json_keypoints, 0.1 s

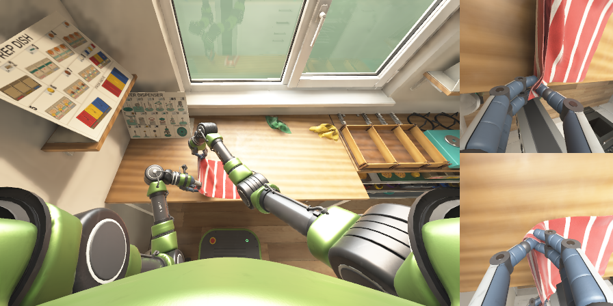R 562 168 866, -1 -3 -100, 0 -100 3, 0, tips 0 -5 146, 12 4 147, -12 2 147. L 370 170 862, 2 -37 -93, 5 -93 37, 0, tips 0 5 146, 12 -7 147, -12 -4 147. Base. Head 0 58. Camera 102 1 1640, 53 0 -85, 0 -100 0
{"right": {"points": [563.7, 172.0, 986.2, 562.3, 178.0, 865.9, 562.3, 158.0, 866.6], "thumb": [0.0, -4.7, 146.1], "index": [11.5, 3.8, 146.9], "middle": [-11.5, 2.4, 147.0]}, "left": {"points": [367.3, 215.1, 973.2, 370.4, 161.0, 865.7, 369.5, 179.5, 858.2], "thumb": [0.0, 4.9, 145.8], "index": [11.5, -6.6, 147.2], "middle": [-11.5, -3.8, 147.2]}, "base": [0.0, 0.0, 0.000], "head": [-0.001, 1.013]}

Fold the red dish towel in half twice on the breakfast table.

{"right": {"points": [565.8, 166.2, 987.3, 565.4, 174.1, 867.2, 565.3, 154.1, 867.5], "thumb": [0.0, 26.4, 125.1], "index": [11.5, -20.6, 132.9], "middle": [-11.5, -21.9, 132.3]}, "left": {"points": [365.6, 209.4, 973.5, 368.2, 158.0, 864.7, 367.4, 176.7, 857.7], "thumb": [0.0, -25.7, 125.4], "index": [11.5, 18.3, 133.6], "middle": [-11.5, 21.9, 132.4]}, "base": [-0.1, 0.1, 0.000]}
